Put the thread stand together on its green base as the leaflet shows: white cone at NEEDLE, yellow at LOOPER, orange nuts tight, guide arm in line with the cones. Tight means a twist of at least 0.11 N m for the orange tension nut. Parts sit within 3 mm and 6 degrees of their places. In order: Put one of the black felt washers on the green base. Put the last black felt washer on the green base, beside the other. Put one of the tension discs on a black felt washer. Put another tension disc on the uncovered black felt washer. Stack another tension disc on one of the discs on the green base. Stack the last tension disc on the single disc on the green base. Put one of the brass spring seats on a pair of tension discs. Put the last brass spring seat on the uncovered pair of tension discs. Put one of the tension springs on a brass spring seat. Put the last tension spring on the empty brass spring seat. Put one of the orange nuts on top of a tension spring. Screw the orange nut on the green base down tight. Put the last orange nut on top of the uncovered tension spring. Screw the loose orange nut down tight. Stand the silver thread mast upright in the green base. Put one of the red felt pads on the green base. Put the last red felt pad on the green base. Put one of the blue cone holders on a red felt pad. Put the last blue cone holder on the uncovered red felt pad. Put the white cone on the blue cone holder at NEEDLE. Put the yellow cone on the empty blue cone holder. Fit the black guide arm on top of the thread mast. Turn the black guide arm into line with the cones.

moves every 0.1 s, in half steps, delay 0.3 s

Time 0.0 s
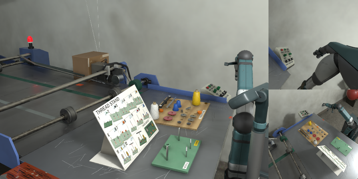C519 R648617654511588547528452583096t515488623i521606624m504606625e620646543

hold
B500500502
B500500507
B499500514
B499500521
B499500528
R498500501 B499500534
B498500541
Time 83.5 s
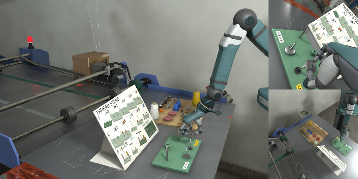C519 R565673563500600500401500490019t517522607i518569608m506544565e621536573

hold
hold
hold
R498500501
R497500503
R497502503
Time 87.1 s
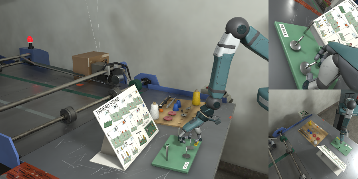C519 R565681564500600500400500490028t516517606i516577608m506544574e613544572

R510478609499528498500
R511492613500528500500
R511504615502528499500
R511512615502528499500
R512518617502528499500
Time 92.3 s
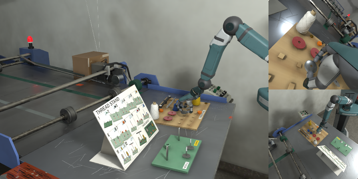C519 R573681653500600500420500560019t517522607i517569608m506544565e625546619

R479478388498476499500
R481480387499474498500
R481480387500474500500
R481478387498474501500
R480478385498474501500
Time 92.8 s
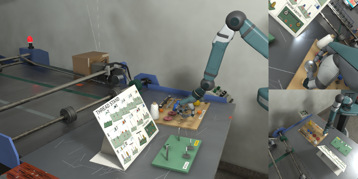C519 R569675626500600500409500542019t517522607i517569608m506544565e623539605

R480478385498474501500
R480480385498472501500
R480478385500472500500
R480478385499472498500
R480480383498474499500
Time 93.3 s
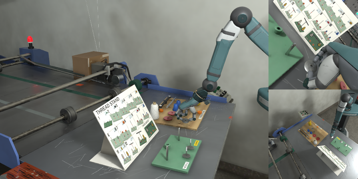C519 R565669598500600500402500519019t517522607i517569608m506544565e623534590

R480484383498474501500
R482492383498474501500
R482500383498474501500
R484516391498476501500
R486536407498480501500
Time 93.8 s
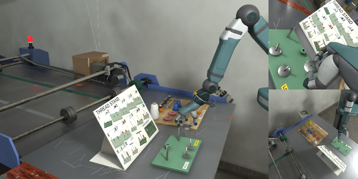C519 R560664570500600501400500495019t517522607i517569608m506544565e625531576

R491548432498486501500
R494550462t499502498
R498538484
R500518494
R501504498500500500500
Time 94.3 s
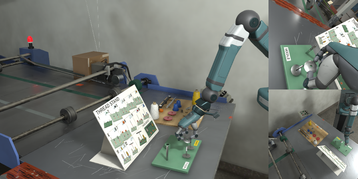C519 R557670546500600501403500476019t517522607i517569608m506544565e620538565

hold
hold
hold
R501500502494508502500
R501500502486518504500
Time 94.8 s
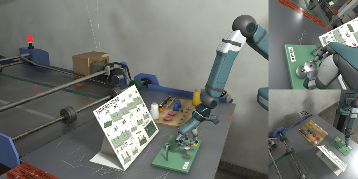C519 R557675544500600500403500476019t516522607i517569608m506544565e617541563

R501500502482522503500
R501500502482522503500
R499500502482522503500
R499500504482522503500
R501500504482522503500
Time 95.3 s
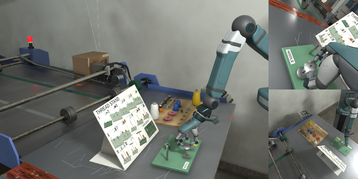C519 R557675544498600491401497488019t516522607i517569608m506544565e617542563

R501500504482520503500
R501500502482520503500
R501502502482520503500
R501504502488512503500
R501506502
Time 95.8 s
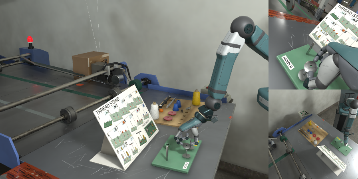C519 R556675544493597476400494507019t516522607i517569608m506544565e615543564

R501508502
R500510500500500500500
hold
hold
hold
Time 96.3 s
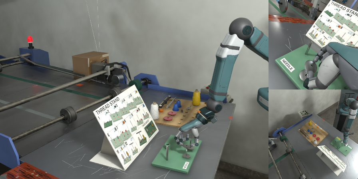C519 R557676544489595470401494515019t516522606i517569608m506544565e614544564

R500514500
R502528499
R502538499
R501538502
R501536502
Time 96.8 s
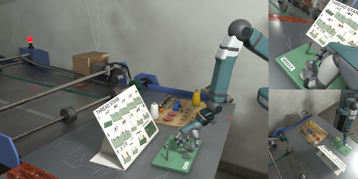C519 R557679544489595470401494515019t516522607i517569608m506544565e613546564

R500530500
R500516500
hold
hold
Ri501496499
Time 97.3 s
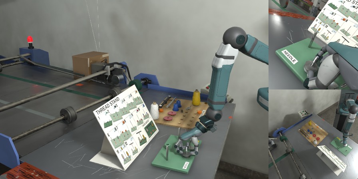C519 R557688544490595470401494515018t516523606i517569608m506544565e608554562

R500500500t500501500i500499500
Rt500499500i500501500
Rt499496500i499503499
Rt499494501i500505500
Rt498493501i499507500m500499504
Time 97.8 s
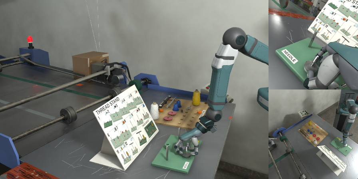C519 R557688544489595470401494515019t516523606i517569609m506544565e607554562

Rt500497500i499505500m500500506
Rm500499507
R501496502t501501499i500501499m500500506
R502472506500502500500t501501500
R505446517
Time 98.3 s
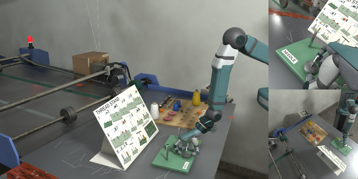C519 R557688544489595470401494515028t515516607i516576608m506543569e607554562

R516434543504506499500
R526440568506510498500
R535458586506514498500
R541476595506516498500
R545488600507516496500
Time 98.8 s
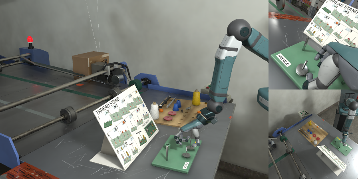C519 R559677550488595471402494518027t516517607i516577607m506543574e613546566

R545494602507516496500
R546500604507518496500
R546504604507520496500
R544504604507522496500
R542504607507522496500
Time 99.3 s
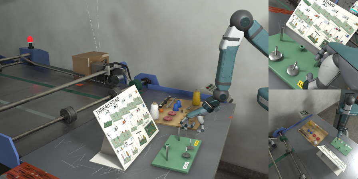C519 R570672574487597478405494531027t516517607i516577607m506543574e619537578

R539506610507522496500
R535506611507522496500
R533506611507524494500
R529504612507524494500
R524504614507522494500
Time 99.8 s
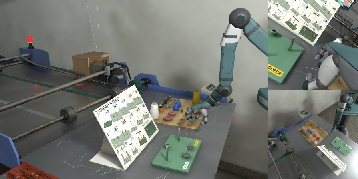C519 R580673601486598486413495549027t516517607i516577607m506543574e622536593

R518506615507520494500
R512506617505520495500
R510504617505518495500
R506504618505516495500
R504504617505514495500
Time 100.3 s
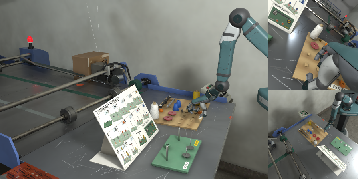C519 R585674628489599493423496564027t516517607i516577607m506543574e627537608

R501504615504512493500
R501504614504510493500
R501504614505510495500
R501504614505508495500
R502502611503508495500
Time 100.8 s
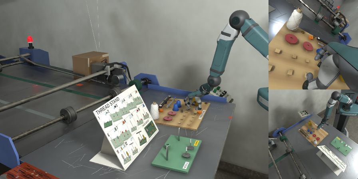C519 R586676658494600497432498574027t516517607i516577607m506543574e632540620

R505502604503506495500
R506502587503506495500
R507502566
R508502537501502498500
R504500515
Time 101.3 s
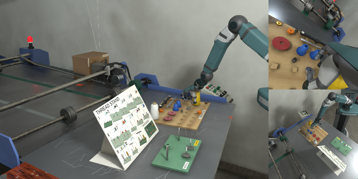C519 R585677685499600499437500578027t516517607i516577607m506543574e635547631

hold
hold
hold
Rt514507503i500508504m499501506
Rt539525501i501530508m498510531
Rt551546490i503549501m497552551
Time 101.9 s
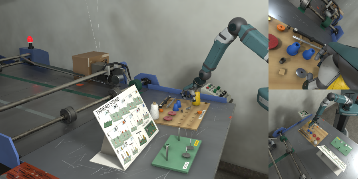C519 R586677692500600500438500579027t516517607i516577607m506543574e636550634

Rt540561475i509552489m498596531
Rt510563466i508534487m500596501
Rt493546472i507516490
Rt487525484i504507494m501519488
Rt491506498i499493506m500501499
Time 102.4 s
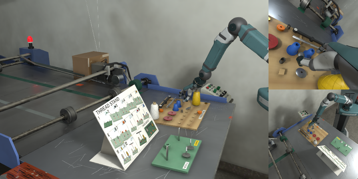C519 R586677692500600500438500579034t568557601i519623611m503588626e636550634

Rt493487511i492464523m499464517
Rt487471515i490430527m500415505
Rt475458509i495418515m502405471
Rt467456496i499444503m502434453
Rt474468493
